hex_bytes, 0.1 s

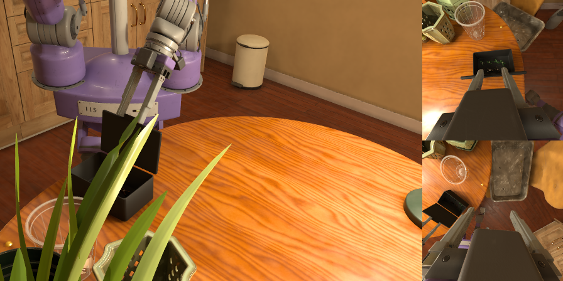R -395 240 553, 0 100 0, -99 0 -13, 80. L -131 424 755, -32 78 -54, -86 0 51, 40. Camera 600, 5 53 85, 100 -9 0

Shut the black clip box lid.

8008008008008008000008218028158057AE80483E
